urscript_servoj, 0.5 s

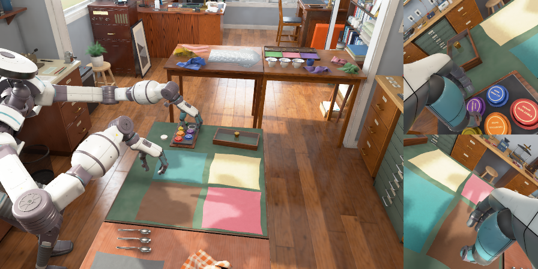R joints 108 62 -67 120 52 -90 72, 724 -294 935, 0 0 -100, 95 -33 0, 43, tips 21 26 154, 30 90 155, 6 90 154. L joints 100 30 -54 77 52 -71 18, 955 136 860, 0 0 -100, -95 33 0, 43, tips 21 -26 153, 30 -90 155, 6 -90 155. Torso joints 325. Base. Camera 741 -1430 1849, 15 82 -55, 98 -18 0
servoj([1.8810, 1.0820, -1.1682, 2.1010, 0.9086, -1.5793, 1.2562]) # right
rq_move(162) # right
set_thumb([0.021, 0.026, 0.154]) # right
set_index([0.030, 0.090, 0.155]) # right
set_middle([0.006, 0.090, 0.154]) # right
servoj([1.7423, 0.5245, -0.9442, 1.3513, 0.9161, -1.2381, 0.3156]) # left
rq_move(163) # left
set_thumb([0.021, -0.026, 0.153]) # left
set_index([0.030, -0.090, 0.155]) # left
set_middle([0.006, -0.090, 0.155]) # left
set_torso([0.325])
set_base([0.000, 0.000, 0.0000])

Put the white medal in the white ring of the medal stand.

set_index([0.030, 0.090, 0.154]) # right
servoj([1.7590, 0.5242, -0.9359, 1.3536, 0.9250, -1.2608, 0.3125]) # left
set_index([0.030, -0.089, 0.155]) # left
